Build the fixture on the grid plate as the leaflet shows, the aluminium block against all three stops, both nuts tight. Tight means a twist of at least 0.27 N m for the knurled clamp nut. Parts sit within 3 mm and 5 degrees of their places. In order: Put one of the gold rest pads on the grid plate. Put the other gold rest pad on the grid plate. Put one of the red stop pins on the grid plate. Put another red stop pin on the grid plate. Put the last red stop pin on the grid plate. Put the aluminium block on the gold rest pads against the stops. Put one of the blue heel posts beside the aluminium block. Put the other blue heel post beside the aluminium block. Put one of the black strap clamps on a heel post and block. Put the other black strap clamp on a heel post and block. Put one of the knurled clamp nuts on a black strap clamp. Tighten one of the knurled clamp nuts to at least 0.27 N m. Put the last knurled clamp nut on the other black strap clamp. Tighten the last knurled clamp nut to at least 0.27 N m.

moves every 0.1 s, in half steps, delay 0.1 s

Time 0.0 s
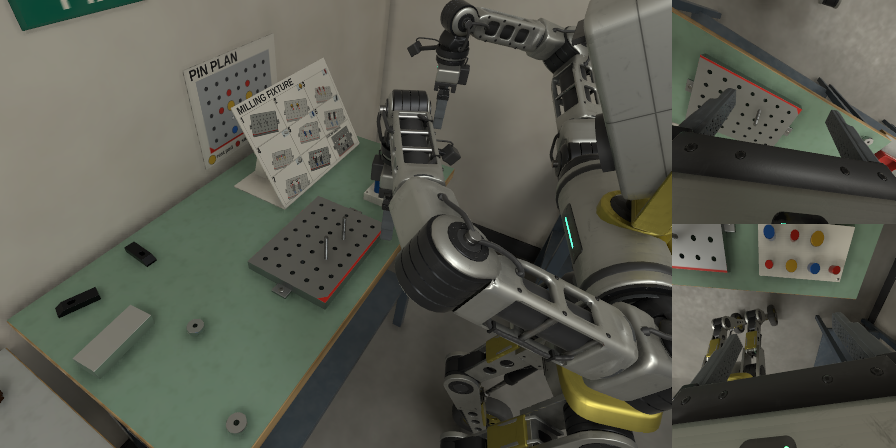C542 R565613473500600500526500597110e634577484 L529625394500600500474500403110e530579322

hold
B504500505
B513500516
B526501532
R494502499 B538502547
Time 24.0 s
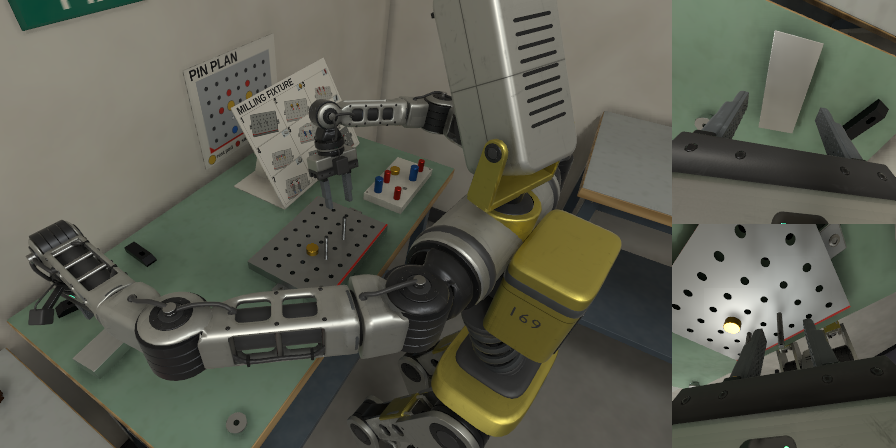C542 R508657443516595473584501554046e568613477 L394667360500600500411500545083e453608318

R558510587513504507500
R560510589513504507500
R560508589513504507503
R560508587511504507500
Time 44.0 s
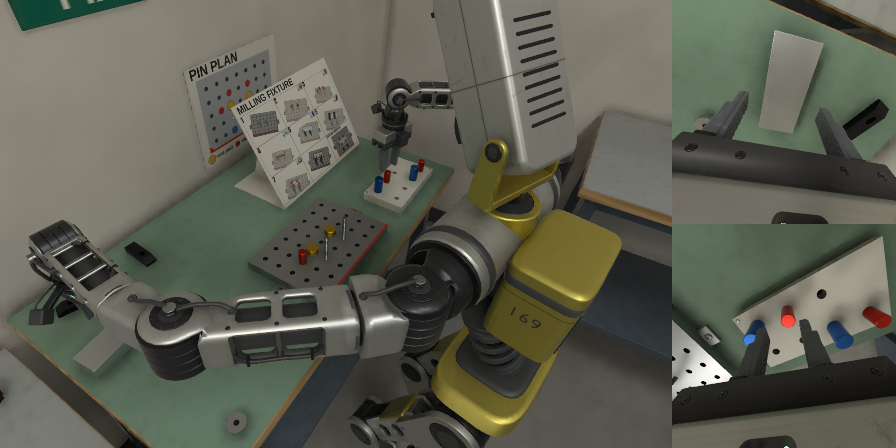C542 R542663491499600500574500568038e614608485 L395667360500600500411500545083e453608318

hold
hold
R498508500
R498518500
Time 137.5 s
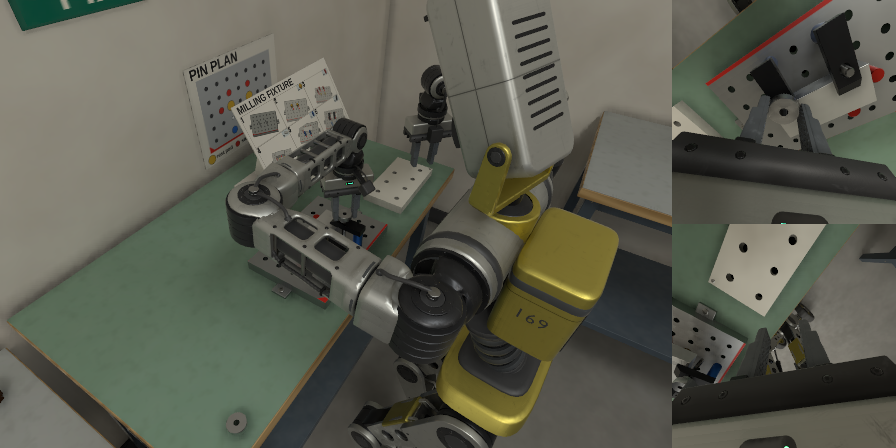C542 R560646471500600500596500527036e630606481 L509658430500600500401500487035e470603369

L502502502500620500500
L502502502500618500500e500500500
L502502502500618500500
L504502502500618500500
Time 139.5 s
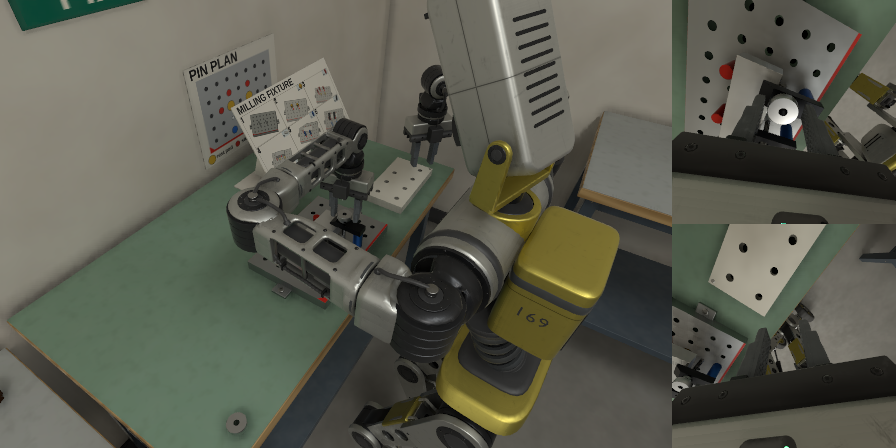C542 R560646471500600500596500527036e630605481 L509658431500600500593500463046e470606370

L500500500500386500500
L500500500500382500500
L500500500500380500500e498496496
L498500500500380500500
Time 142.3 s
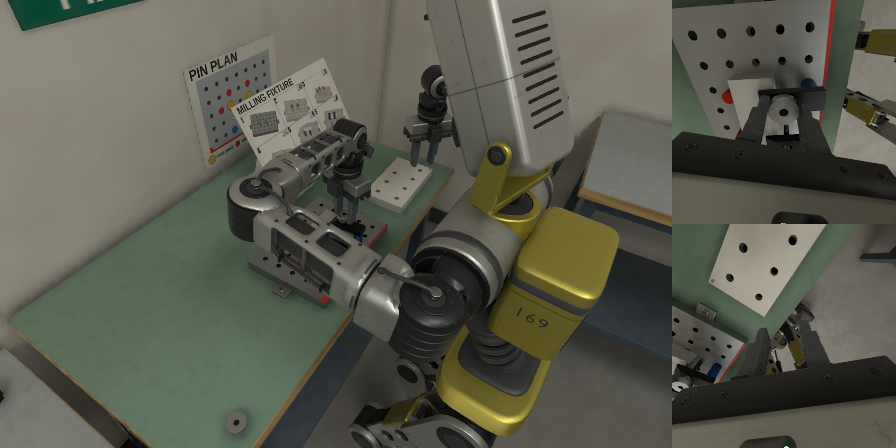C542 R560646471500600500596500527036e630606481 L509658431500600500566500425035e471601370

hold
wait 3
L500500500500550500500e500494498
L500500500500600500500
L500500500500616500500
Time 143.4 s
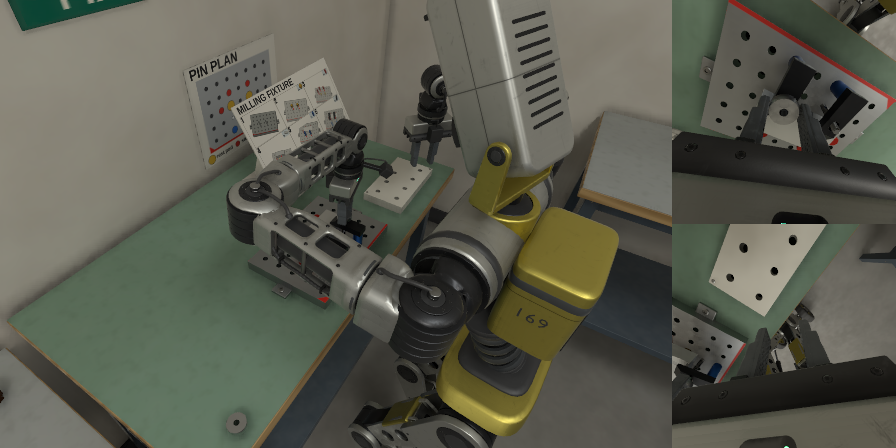C542 R560646471500600500596500527036e630606481 L509659430500600500449500414035e470602370

L500500502500620500500e500502500
L500500502500618500500
L500500502500618500500
L500500502500618500500
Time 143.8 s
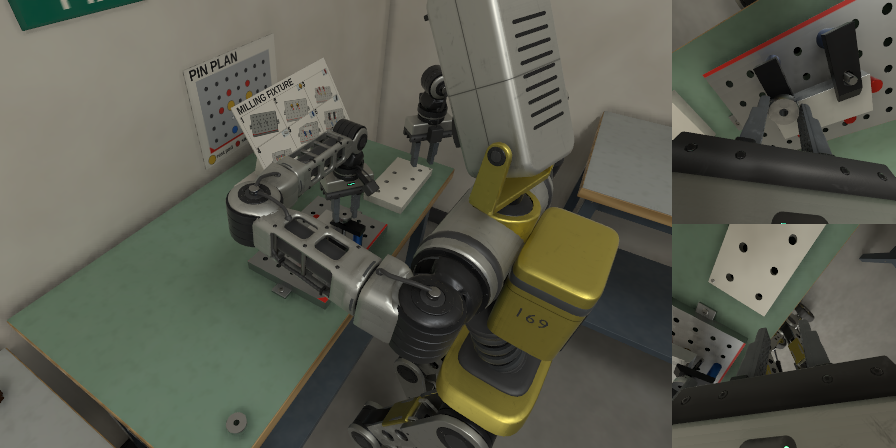C542 R560646471500600500596500527036e630606481 L509659430500600500401500487035e470604369

L502500502500618500500e500502500
L502500502500620500500
L502500502500620500500
L502500502500618500500e500500500
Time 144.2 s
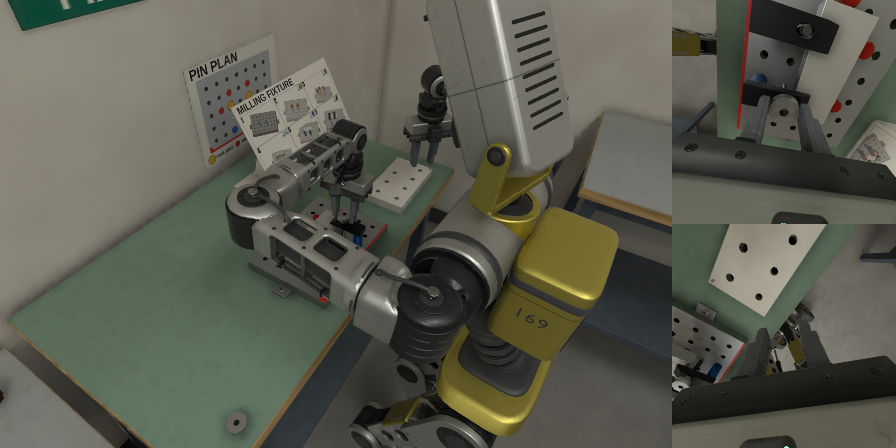C542 R560646471500600500596500527036e630606481 L508659430500600500421500561035e470604369

L502500502500618500500
L502500502500620500500
L502500500500620500500
L504500500500618500500e500500500
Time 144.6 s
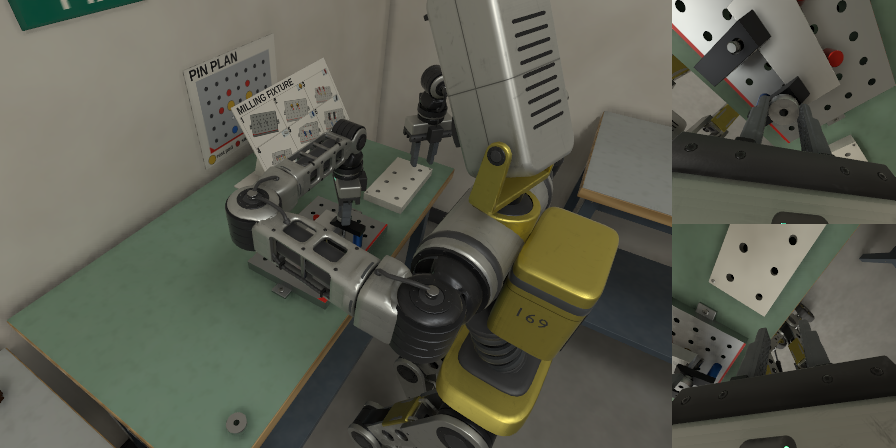C542 R560646471500600500596500527036e630606481 L508659431500600500498500600035e470605369

L504500500500618500500
L504500500500620500500
L502500500500620500500
L502500500500618500500e500498500
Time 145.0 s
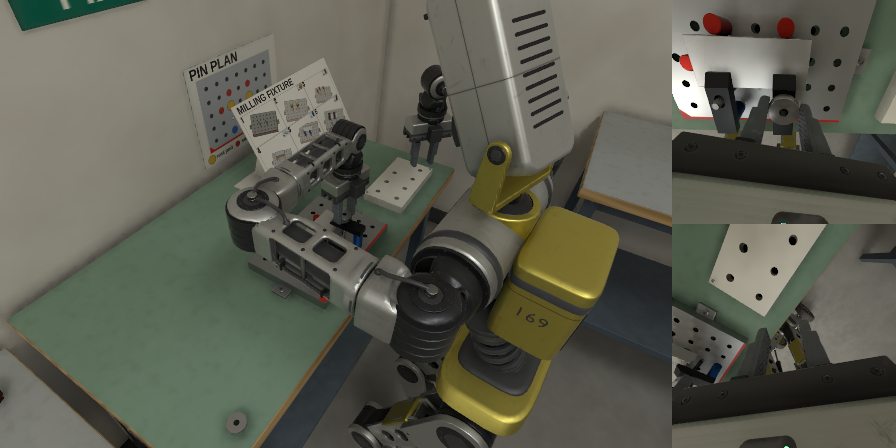C542 R560646471500600500596500527036e630606481 L509659431500600500577500564035e470606369

L502500500500618500500
L502500498500620500500
L502500498500612500514
L502500498500568500511
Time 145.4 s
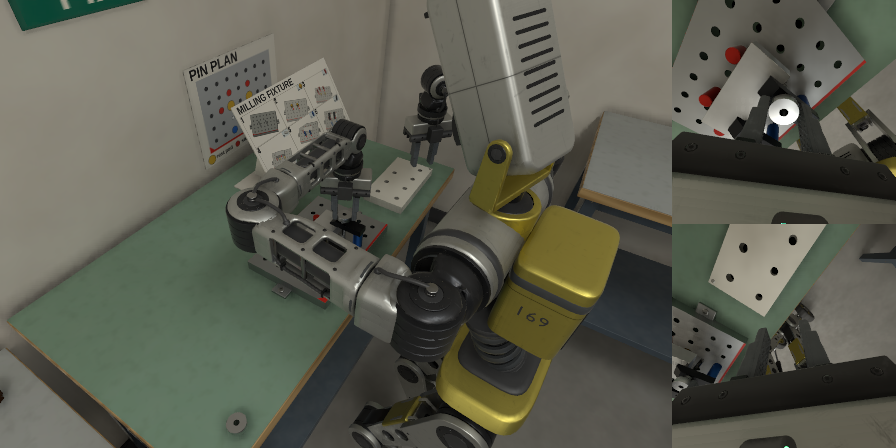C542 R560646471500600500596500527036e630605481 L509659431500600500598500480035e470606370

L500500500500524500500
hold
L500500500500492500500
L500500500500450500500
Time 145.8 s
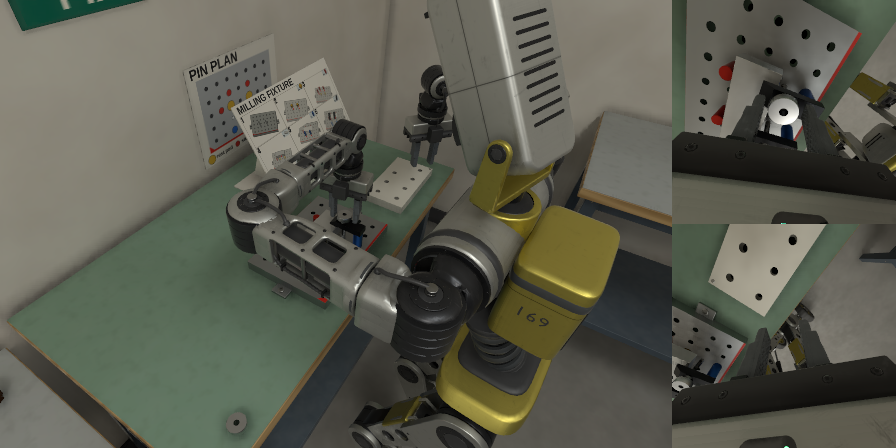C542 R560646471500600500596500527036e630605481 L509659431500600500592500461046e470607370

Re500500498 L500500500500404500500e500492500
L500500500500384500500
L500500500500382500500
L500500500500382500500
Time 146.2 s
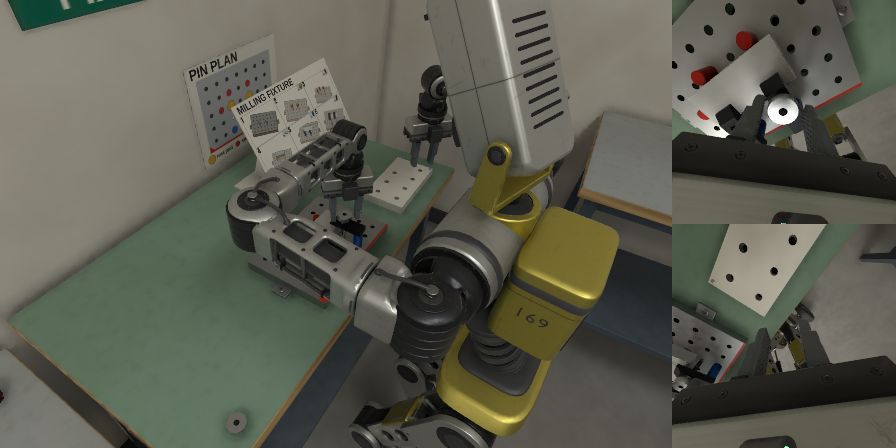C542 R560646471500600500596500527036e630605481 L509659431500600500595500530046e470606370

L500500500500382500500e500496500
L500498500500382500500
L500498500498382500500e502492502
L500500500498382500500
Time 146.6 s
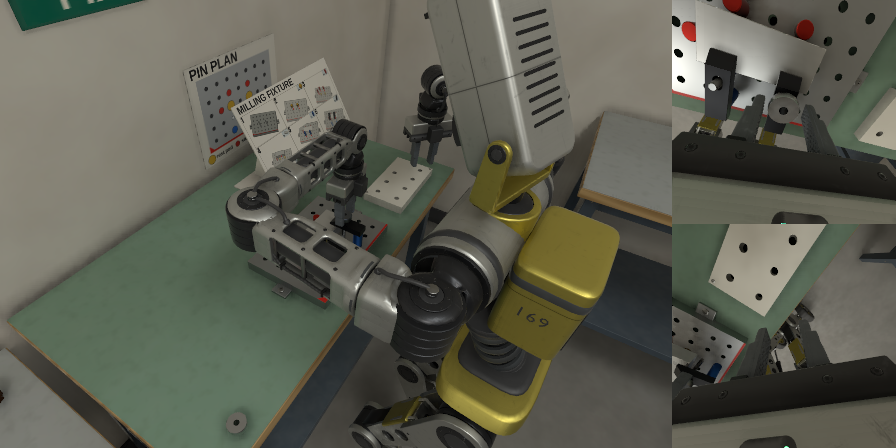C542 R560647471500600500596500527036e630605481 L509659431500600500526500597046e470605370

L500500500500382500500
L498500500500382500500
L500500500500382500500e498492496
L500500500500380500500
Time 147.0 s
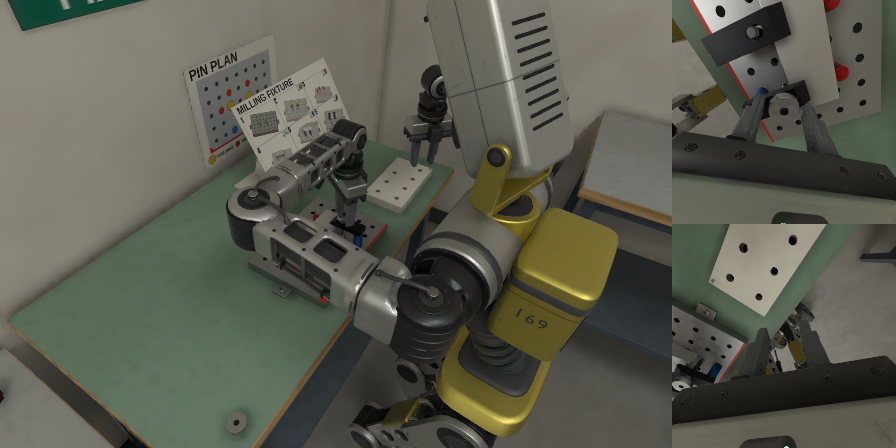C542 R560646471500600500596500527036e630606481 L509659431500600500450500587046e470606370

L500500500500380500500
L500502500500382500500
L500500500500382500500e500490498
L500500500500382500500
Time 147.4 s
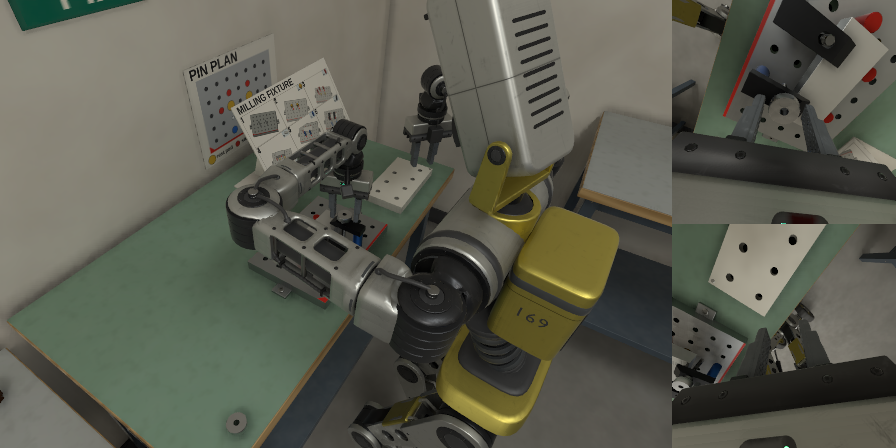C542 R560646471500600500596500527036e630605481 L509659431500600500401500515046e470605370

L500498500500382500500
L500500500500382500500
L500500500500382500500e500496500
L500500500500382500500
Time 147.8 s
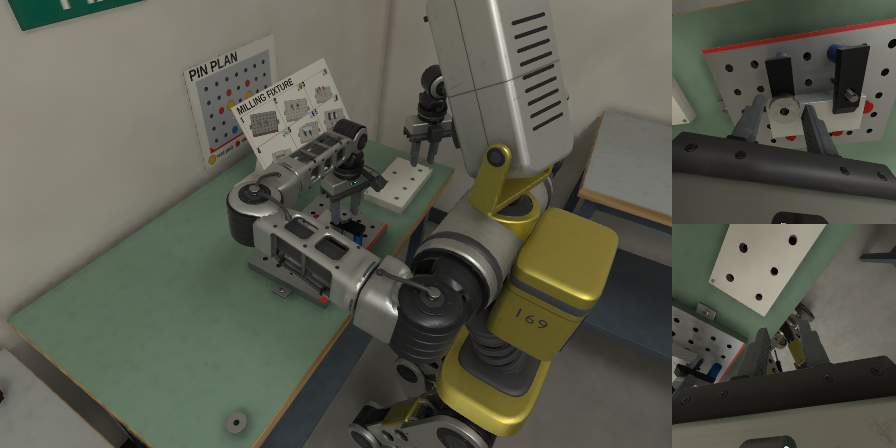C542 R560646471500600500596500527036e630606481 L509659431500600500427500432046e470603370

L500500500500382500500e500490498
L500500500500382500500
L500500500502382500500
L500500500502382500500e500490498
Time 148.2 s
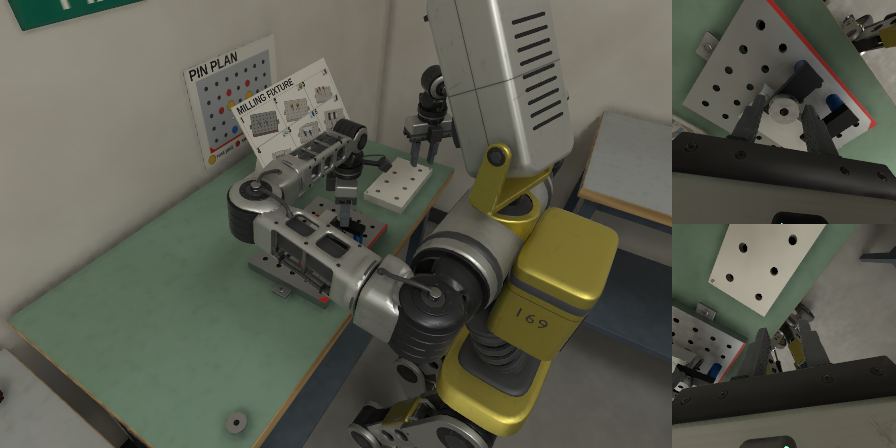C542 R560646471500600500596500527036e630606481 L509659431500600500507500400046e471602370

L500500500500390500460
L500500500500430500460
L500500500500474500465
hold
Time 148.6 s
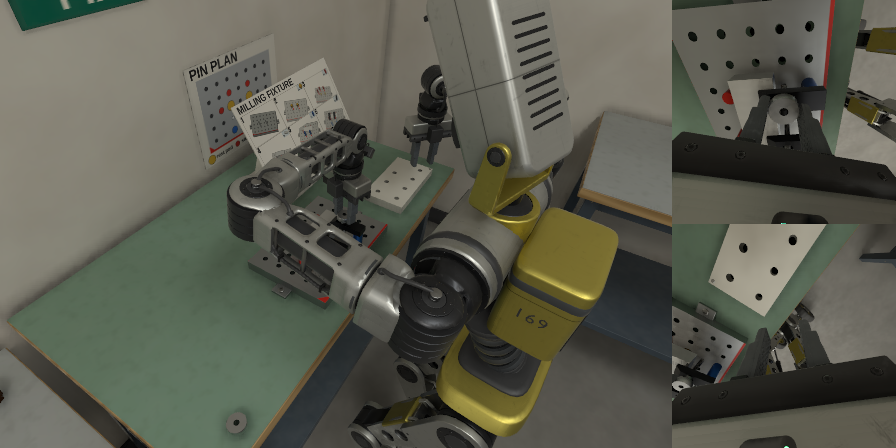C542 R560646471500600500596500527036e630606481 L509659431500600500566500425035e471600369

hold
hold
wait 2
L500500500500548500500
L500500500500594500500
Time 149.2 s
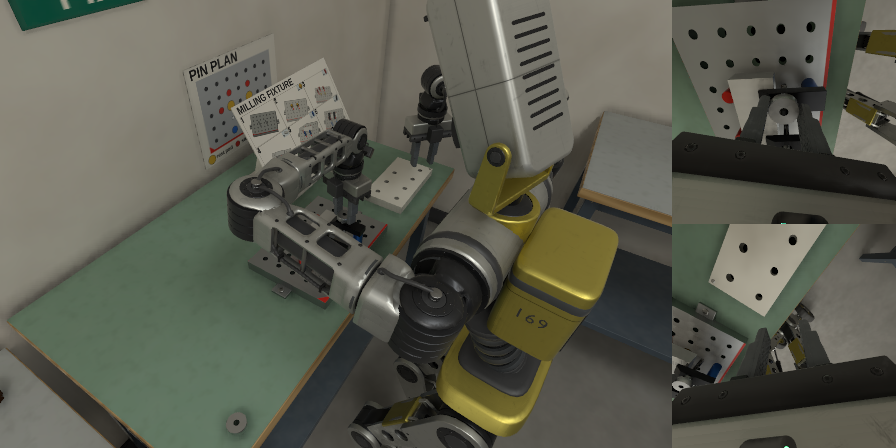C542 R560646471500600500596500527036e630606481 L509659431500600500563500422035e471600369

L500500500500610500500
L500500500500612500500e500500500
L500500500500612500500
L500500500500610500500
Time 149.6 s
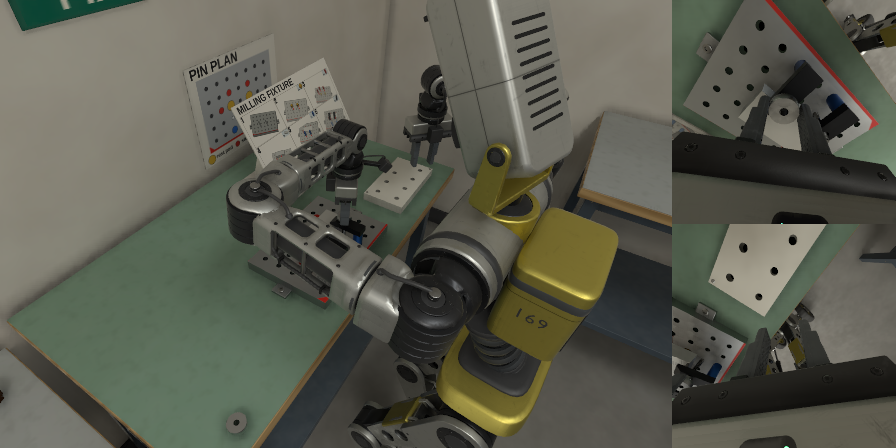C542 R560646471500600500596500527036e630606481 L509659430500600500484500401035e470602369

L500500500500612500500
L500500500500612500500
L500500500500612500500e500498500
L500500502500612500500
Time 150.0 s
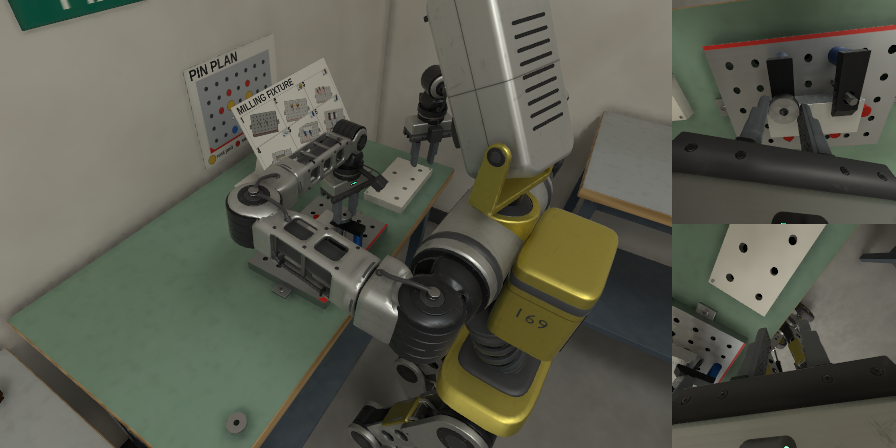C542 R560646471500600500596500527036e630606481 L509659430500600500416500446035e470604369

L500500502500610500500
L500500502500610500500
L500500502500612500500
L500500502500612500500e500500500
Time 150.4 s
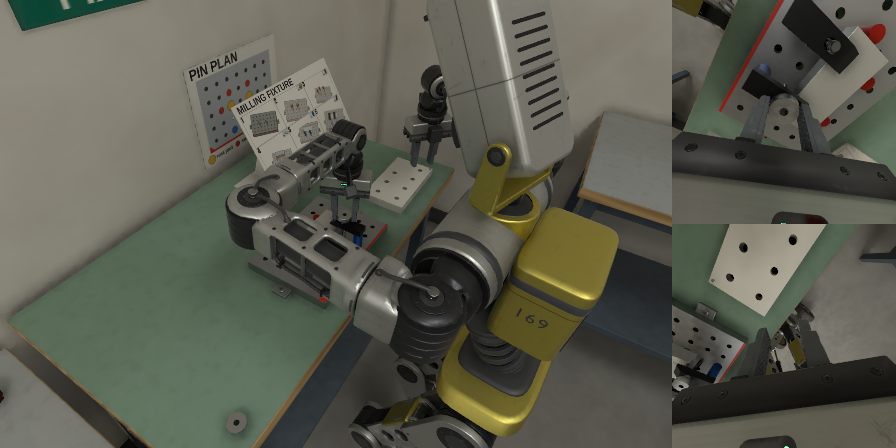C542 R560646471500600500596500527036e630606481 L509659430500600500404500526035e470604369

L502500502500612500500
L502500502500612500500
L502500502500612500500
L502500502500612500500e500502500
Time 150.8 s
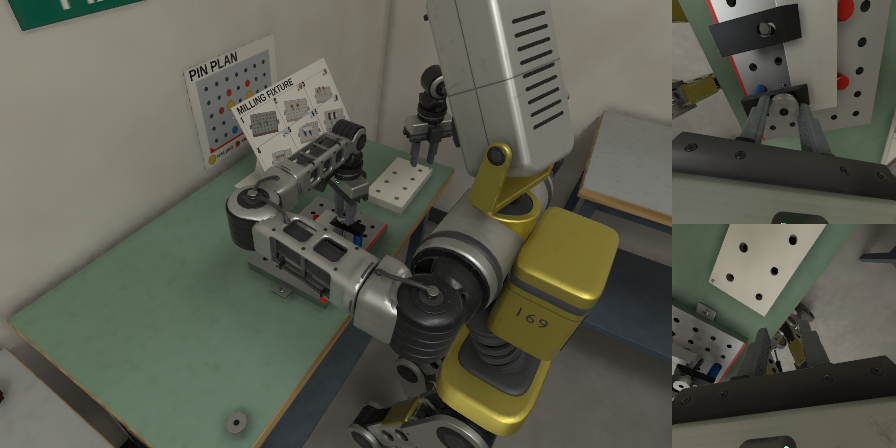C542 R560646471500600500596500527036e630605481 L509659431500600500456500590035e470605369

L502500500500610500500
L502500500500610500500
L502500500500612500500e500502500
L502500500500612500500
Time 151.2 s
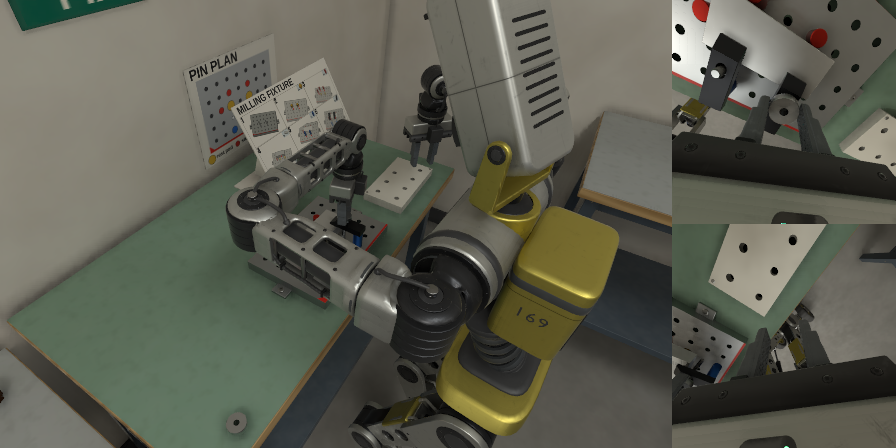C542 R560646471500600500596500527036e630605481 L509659431500600500547500588035e470606370

L502500500500612500500
L502500500500608500500e500500500
Re498506502 L502500500500586500500
L502500500500564500500
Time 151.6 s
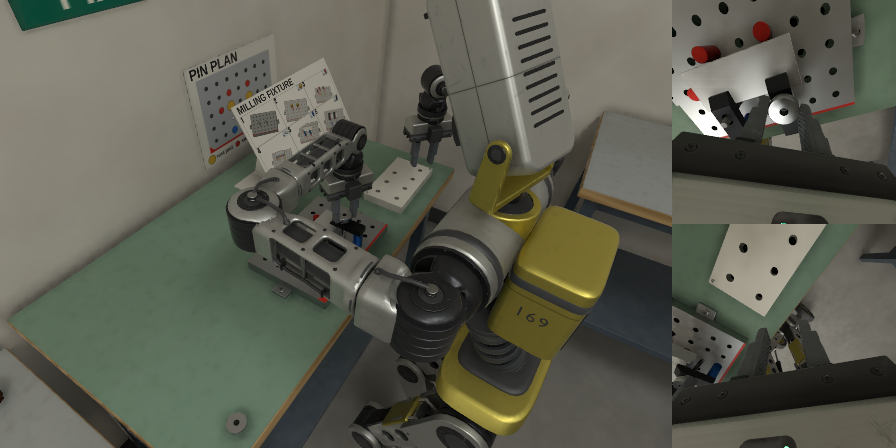C542 R560646471500600500596500527036e630605481 L509659431500600500593500537035e470606370

L502500500500554500500
L502500500500548500500
L502500500500528500500
L502500500500510500500
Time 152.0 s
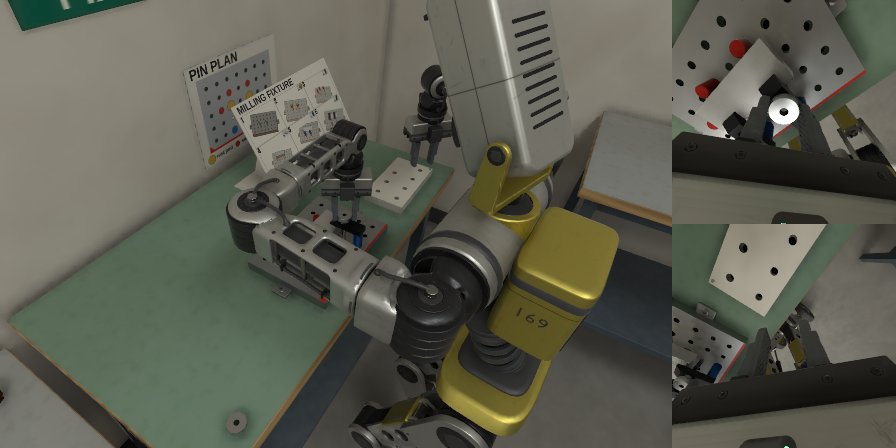C542 R560646471500600500596500527036e630606481 L509659431500600500600500500035e470607370

hold
hold
L502500500500522500500
L502500500500542500500e500496500
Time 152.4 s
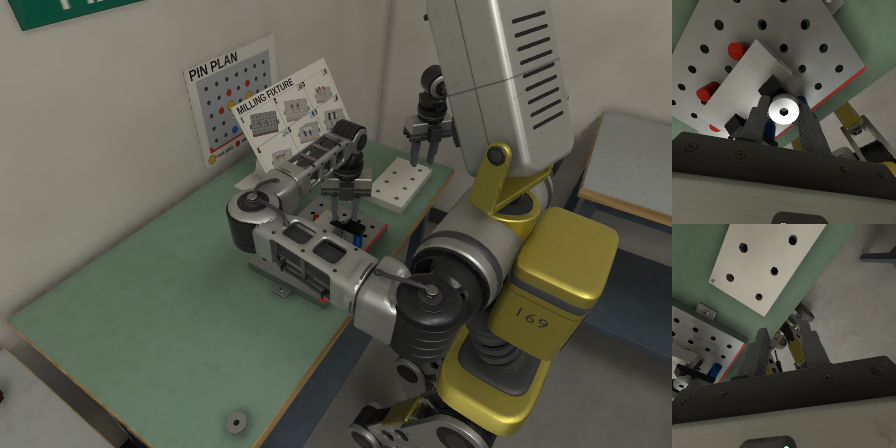C542 R560646471500600500596500527036e630606481 L509659431500600500600500496035e470607370

L502500500500550500500
L502500500500548500500
L502500500500530500500
hold
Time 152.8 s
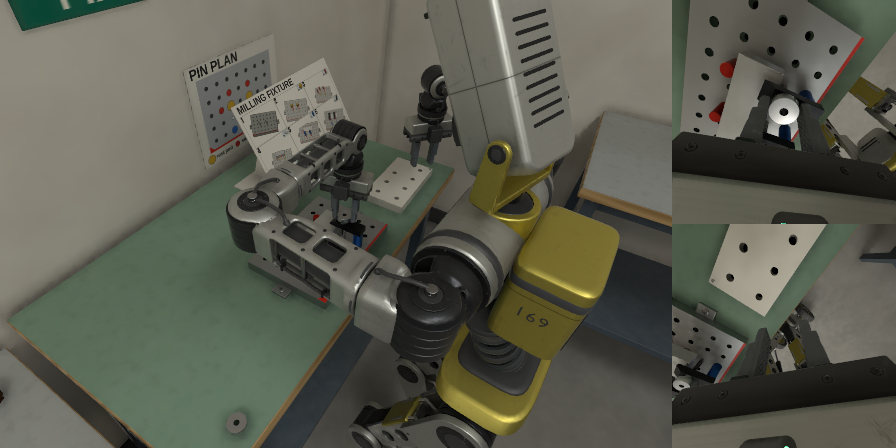C542 R560646471500600500596500527036e630605481 L509659431500600500593500464035e470607370

hold
L500500500500502500514
L500500500500502500511
hold
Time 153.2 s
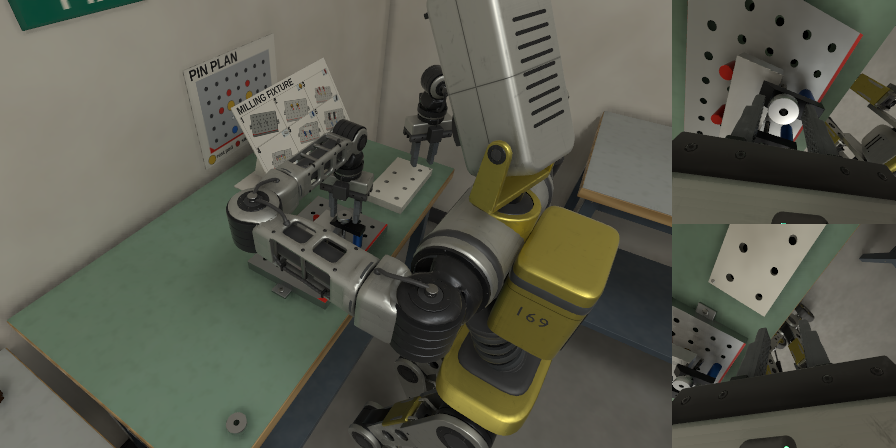C542 R560646471500600500596500527036e630605481 L509659431500600500592500462046e470607370

hold
L500500500500492500500
L500500500500452500500
L500500498500410500500e500496500
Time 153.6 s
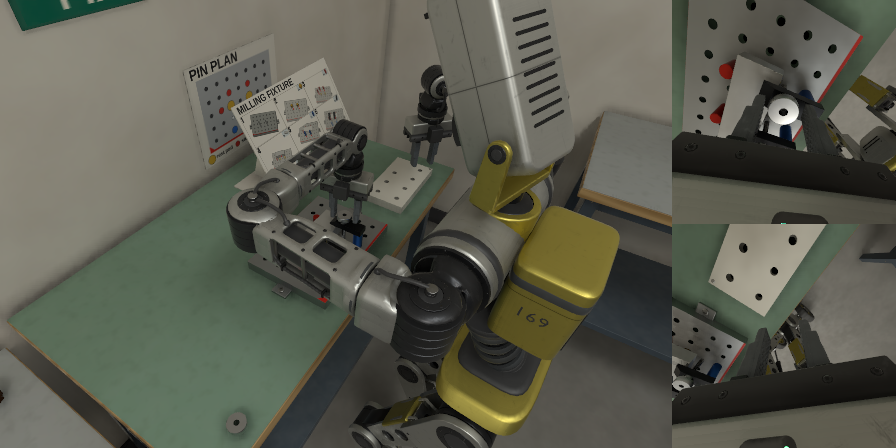C542 R560646471500600500596500527036e630605481 L509659431500600500597500476046e470607370

L500500498500390500500
L500500500500386500500
L500500500500386500500e502494502
L500500500500386500500
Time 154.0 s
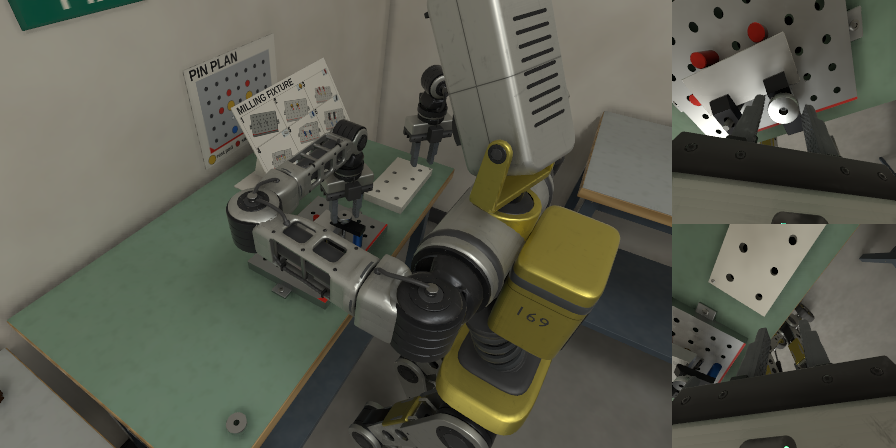C542 R560646471500600500596500527036e630605481 L509659431500600500588500548046e470607370

L500498500500386500500
L500498500500386500500
L500502500500386500500e500492500
L500502500500386500500
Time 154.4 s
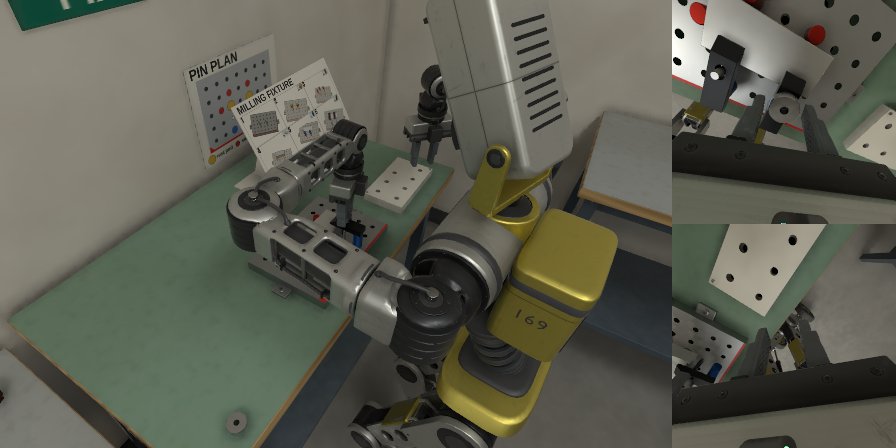C542 R560646471500600500596500527036e629607481 L509659431500600500521500598046e470606370

L500500500500386500500
L500500500500394500460
L498500500500434500460
L500500500500476500460
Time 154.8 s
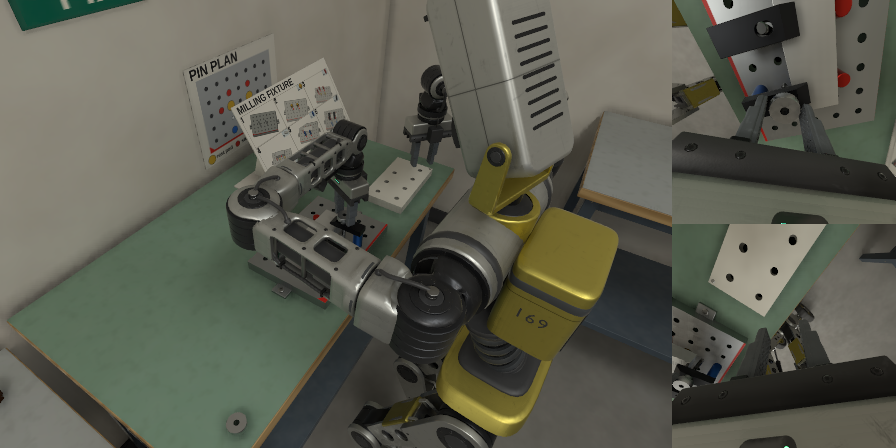C542 R560646471500600500596500527036e629606481 L509659431500600500445500584035e470605370

hold
L500500500500500500500
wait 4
L498500498500516500500
L498502498500530500500
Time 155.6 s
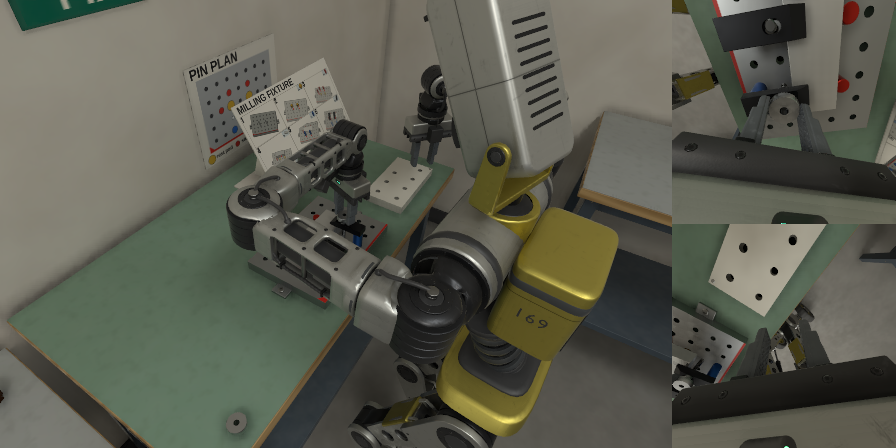C542 R560646471500600500596500527036e630606481 L509659431500600500441500581035e470605370

L498502498500536500500
L500502500500534500500
L500502500500522500500
L502502500
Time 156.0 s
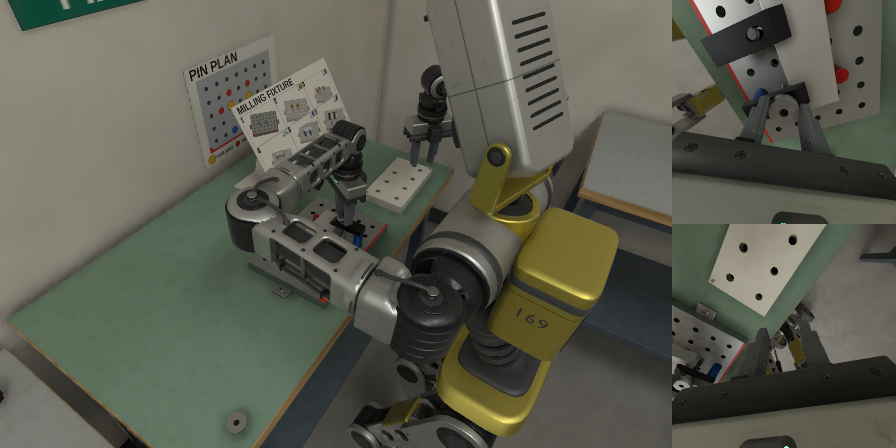C542 R560646471500600500596500527036e630606481 L508659430500600500461500592035e470606369

hold
hold
L502502500500516500500
L502502500500530500500
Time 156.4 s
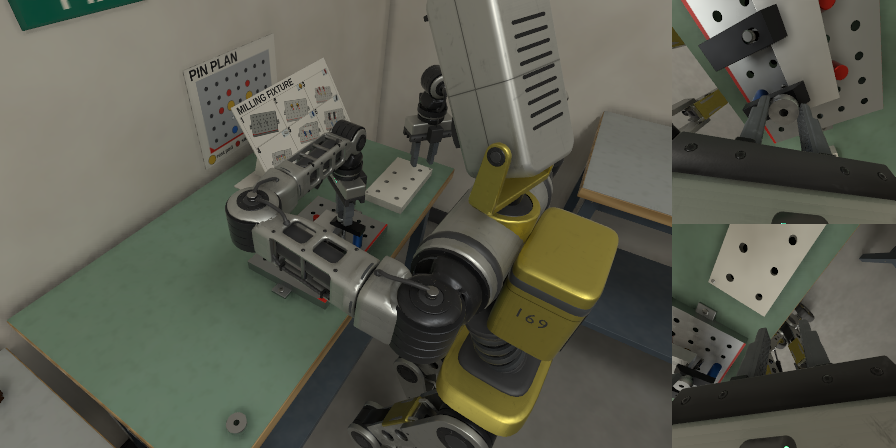C542 R560646471500600500596500527036e630606481 L508659430500600500465500594035e470606369

L502502500500536500500
L502502500500536500500
L500502500500524500500
hold
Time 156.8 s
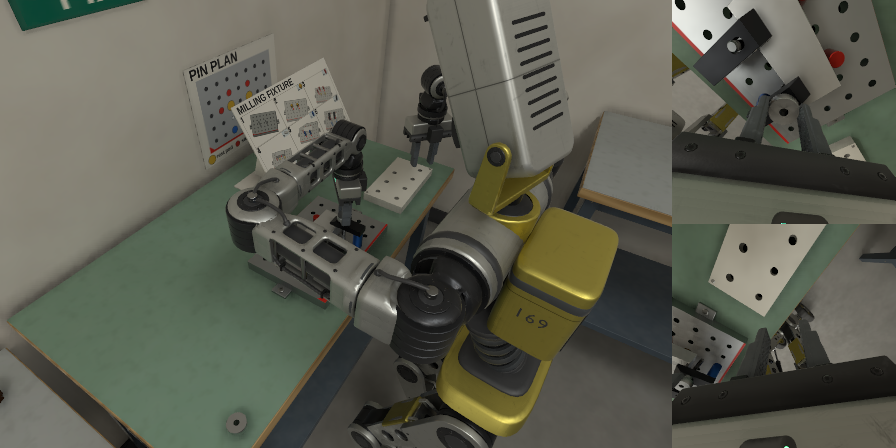C542 R560646471500600500596500527036e630606481 L509659431500600500487500599035e470606369

L500502498
L500502498500504500500
L500502498500504500515
hold
hold
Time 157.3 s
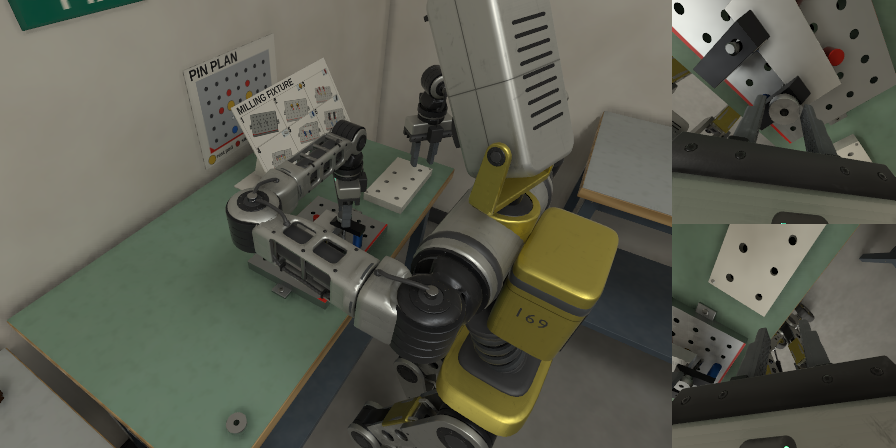C542 R560646471500600500596500527036e630606481 L509659430500600500489500599050e470606369

hold
L500496502
L500482500
L500468498
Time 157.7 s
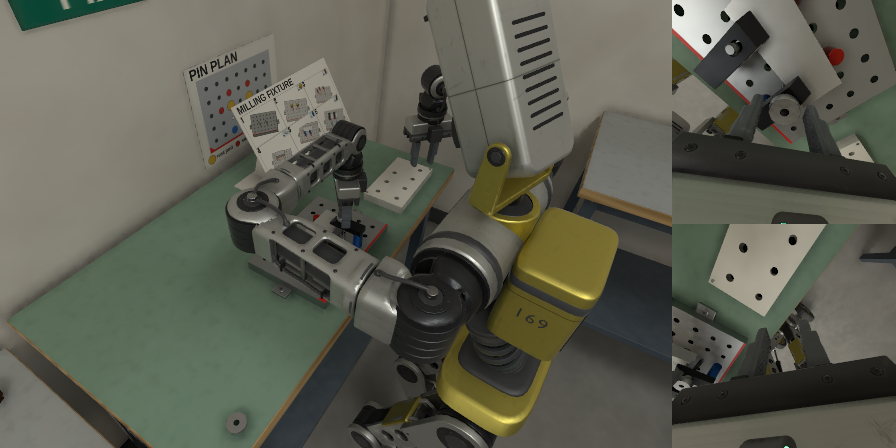C542 R560646471500600500596500527036e630606481 L509659430500600500490500600050e470606369

L493464485
L481468469500498500500e481476469
L472484452500486500500
L465502439500472500500
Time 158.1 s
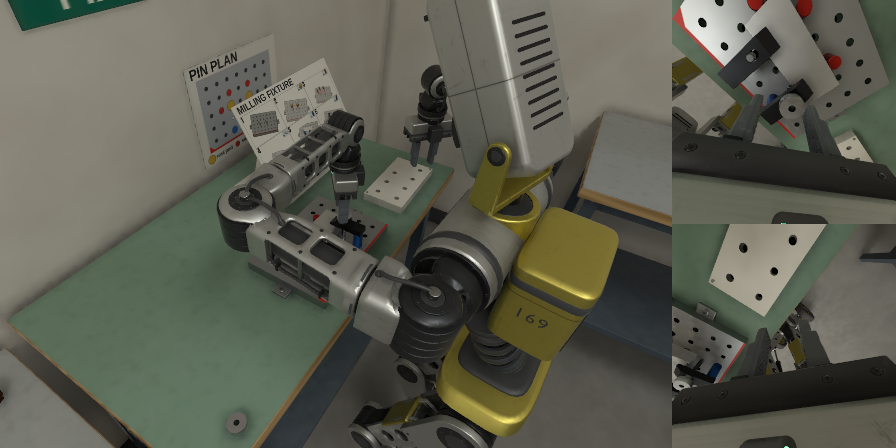C542 R560646471500600500596500527036e630606481 L505652424500600500486499599050e466602363

L458512427500466500500
L455516424498464500500
L455516424498462500500
L455516424498462500505
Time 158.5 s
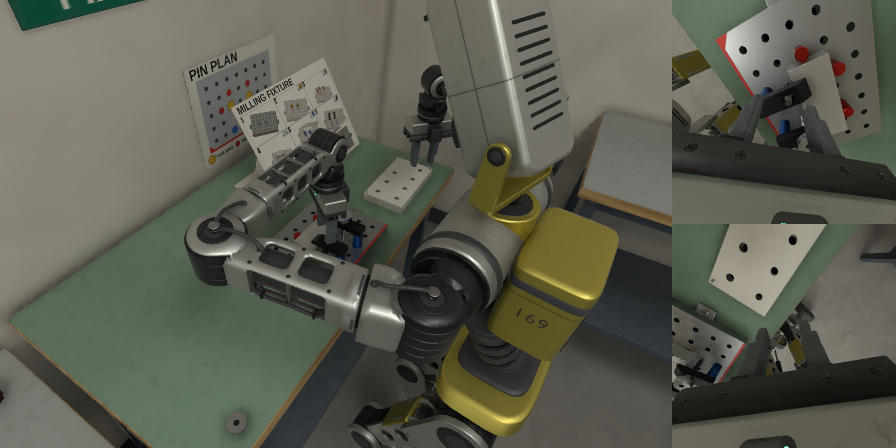C542 R560646471500600500596500527036e630606481 L497654410500600500463500593050e460603350

L455516424500464500500
L453518424500464500500e488504405
L455516424498462498500
L455514424498462498500
